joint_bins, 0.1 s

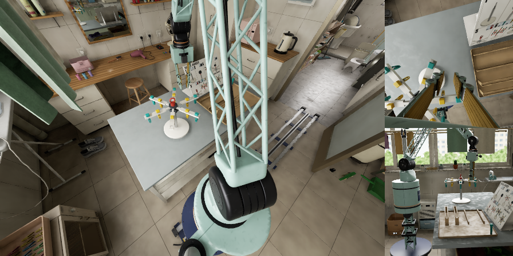R joints 23 32 106 0 45 -2, 690 -283 1123, -4 2 -100, -36 -93 0, 34. Torso joints 221. Base. Camera 39 163 1643, 48 -38 -79, -62 -78 0

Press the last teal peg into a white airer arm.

134 133 121 126 132 107 49 128 128 128 128
